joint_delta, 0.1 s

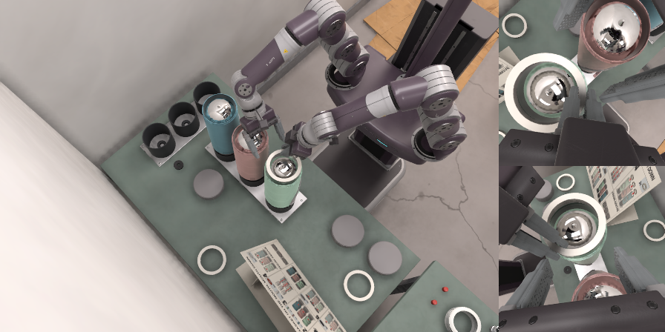R joints 13 27 -13 107 -142 -66 -110, 471 -157 410, 11 55 -83, 98 -20 0, 88. L joints -35 28 -16 109 13 36 -28, 438 -111 391, 25 -34 -91, -81 -59 -1, 12. Torso joints 621. Base. Camera 830 188 1574, -22 -27 -94, -71 70 -4

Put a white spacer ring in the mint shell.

L499504505504503487497488 B500500500
